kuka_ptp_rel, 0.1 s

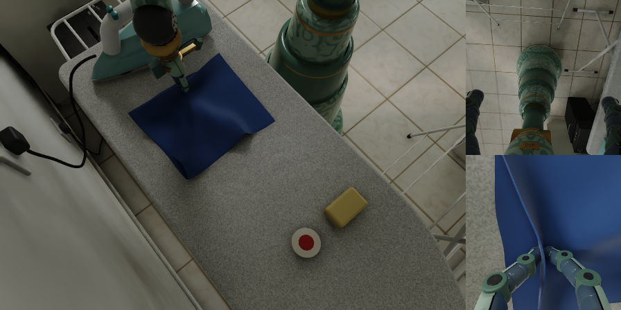R joints 63 126 -121 105 -69 30 139, 28 -487 919, 12 6 -99, 99 -1 12, 0, tips 0 -4 98, 0 4 98. L joints 110 13 -78 88 -73 106 -11, 358 -26 1233, 0 0 -100, 0 -100 0, 83, tips 0 50 96, 0 -49 97. Torso joints 476. Camera 383 -651 1533, -27 23 -94, 63 77 1

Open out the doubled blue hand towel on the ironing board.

R: PTP_REL {A1 -3.75, A2 -2.03, A3 3.83, A4 0.14, A5 -2.06, A6 2.75, A7 4.60}
L: PTP_REL {A1 0.01, A2 0.02, A3 0.01, A4 0.07, A5 0.02, A6 0.00, A7 0.05}
